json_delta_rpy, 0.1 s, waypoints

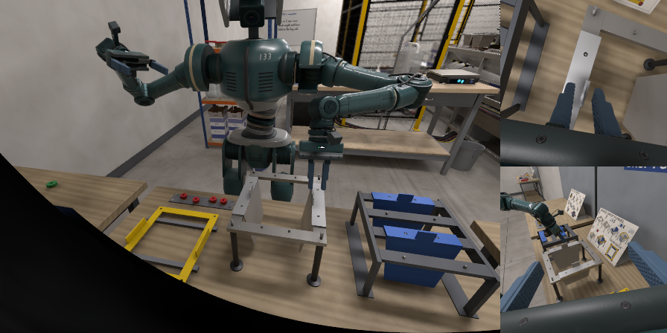R 344 -249 521, 39 89 -23, 92 -36 15, 110. L 422 265 237, 38 3 -93, 10 -99 1, 24. Base. Camera 963 224 613, -83 -23 -52, -25 97 -4

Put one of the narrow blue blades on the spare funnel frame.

{"right": {"position": {"x": 0.1, "y": 0.1, "z": 0.0}}, "left": {"position": {"x": 2.6, "y": 10.5, "z": 11.5}, "rotation": {"roll": 0.2, "pitch": 0.3, "yaw": 5.0}}, "base": {"forward": 0.3, "left": -0.2, "turn_left": 0.0}}
